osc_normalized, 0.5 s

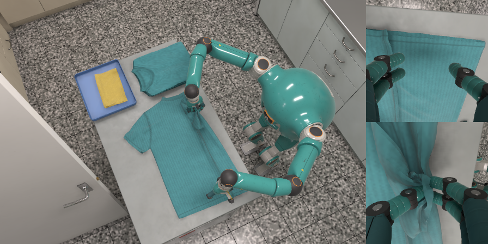R 485 -235 59, -14 1 -99, -99 5 14, 1, tips 0 -9 143, 12 9 145, -12 9 145. L 640 243 162, 13 0 -99, 99 -5 13, 59, tips 0 39 146, 12 -38 147, -12 -38 147. Base. Camera 936 476 1794, -18 -36 -92, -88 47 -1

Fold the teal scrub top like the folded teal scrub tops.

[-0.140, 0.003, -0.023, -0.017, -0.184, 0.002, 1.00, 0.000, 0.000, 0.000, 0.000, 0.000, 0.000, 0.000, 0.000, 0.000, 0.000, 0.000, 0.000, 0.000, 0.000, 0.000, 0.05, 0.000, 0.000, 0.000, 0.000, 0.000, 0.000, 0.000, 0.000, 0.000, 0.000, 0.000, 0.000]
